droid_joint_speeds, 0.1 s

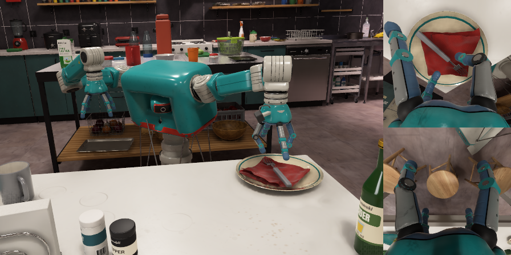R joints 105 22 -49 85 91 -115 -4, 447 9 102, 0 0 -100, 0 100 0, 126, tips 0 -73 123, 72 0 123, 0 72 123, -72 0 123. L joints 75 103 -55 54 -82 100 -72, 405 729 92, 5 3 -100, 69 -72 1, 44, tips 0 29 123, 92 0 112, 0 -29 123, -96 0 109. Torso joints 184. Camera 1182 1079 426, -74 -60 -31, -62 78 -3

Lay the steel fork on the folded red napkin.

[0.00, 0.00, 0.00, 0.01, 0.00, 0.00, 0.01, 0.00, 0.000, 0.000, 0.000, 0.000, 0.000, 0.000, 0.000, 0.000, 0.000, 0.000, 0.000, 0.000, 0.04, 0.22, 0.15, 0.93, 0.18, 0.14, 0.79, 0.65, 0.000, 0.000, 0.000, 0.000, 0.000, 0.000, 0.000, 0.000, 0.000, 0.000, 0.000, 0.000, 0.000]
